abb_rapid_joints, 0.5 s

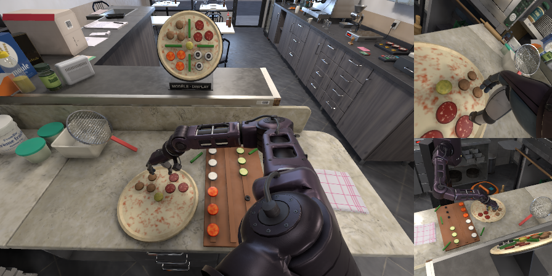R joints 47 63 -66 100 69 -41 -1, 492 -238 71, 1 0 -100, 81 58 1, 50, tips 13 8 104, 20 71 106, 6 71 105, -9 34 56, -18 34 49. Torso joints 856. Base. Head -48 44. Camera 106 -64 630, 47 -53 -70, -75 -67 0
MoveAbsJ [46.8,63.4,-66.4,100.2,69.3,-40.5,-1.0], vmax, fine, tool0;
g_MoveTo 50.3;
Set_thumb [12.8,8.1,104.3];
Set_index [19.7,70.9,105.6];
Set_middle [5.8,71.1,105.5];
Set_ring [-8.6,33.6,55.5];
Set_little [-17.8,33.5,49.3];
Set_torso [855.6];
Set_base [0.0,0.0,0.0];
Set_head [-48.3,44.4];

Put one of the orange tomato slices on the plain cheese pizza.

MoveAbsJ [33.8,86.5,-68.5,117.3,70.2,-24.2,-0.9], vmax, fine, tool0;
g_MoveTo 50.2;
Set_thumb [12.7,8.4,104.3];
Set_index [19.7,71.1,105.6];
Set_middle [5.7,71.7,105.5];
Set_ring [-8.7,33.6,55.0];
Set_little [-17.8,32.5,50.2];
Set_base [-0.1,0.0,0.0];
